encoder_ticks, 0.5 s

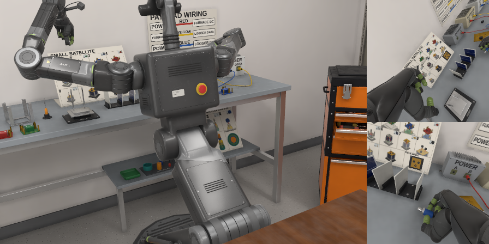R joints 117 49 -121 133 -140 55 -61, 453 -99 827, 4 40 -92, 99 -10 0, 3, tips 18 33 106, 18 58 107, 7 44 63, -10 42 56, -22 42 51. L joints 122 64 -63 100 99 -99 17, 450 312 1137, 0 0 -100, -92 40 0, 18, tips 17 -24 107, 17 -70 108, 6 -43 74, -10 -40 66, -22 -39 60. Torso joints 179. Base. Camera -1266 637 1341, 84 -43 -33, -47 -88 -4
3380,2600,673,3562,459,2670,1351,3,18,33,106,18,58,107,7,44,63,-10,42,56,-22,42,51,3436,2781,1336,3181,3177,923,2240,18,17,-24,107,17,-70,108,6,-43,74,-10,-40,66,-22,-39,60,179,0,0,2048

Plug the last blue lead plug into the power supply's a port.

3461,2522,756,3504,653,2915,1526,0,20,49,97,22,42,97,7,44,63,-10,42,56,-21,41,52,3433,2782,1335,3182,3177,926,2239,18,17,-23,106,17,-70,108,7,-44,74,-10,-40,66,-22,-39,60,181,0,0,2048
